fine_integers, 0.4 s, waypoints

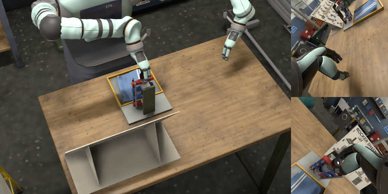R 474 45 202, -1 0 -100, 100 2 -1, 23, tips 14 22 104, 17 57 105, 3 58 105. L 433 460 102, 0 0 -100, -64 77 0, 40, tips 13 -13 104, 18 -65 105, 3 -66 105. Base. Camera 1533 -394 1549, -56 24 -79, 40 92 -1
47440,4452,20155,-21938,-22327,95,2322,1374,2159,10442,1747,5718,10524,286,5763,10473,43306,46009,10226,10701,-29530,9,4044,1268,-1260,10448,1806,-6544,10527,329,-6584,10530,0,0,0

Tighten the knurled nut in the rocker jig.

47555,4334,20183,-29575,-10606,146,809,1525,4405,9733,1734,4295,10118,386,5063,10273,43287,46017,10248,10704,-29535,7,4031,1270,-1185,10448,1800,-6525,10524,331,-6590,10526,7,5,0
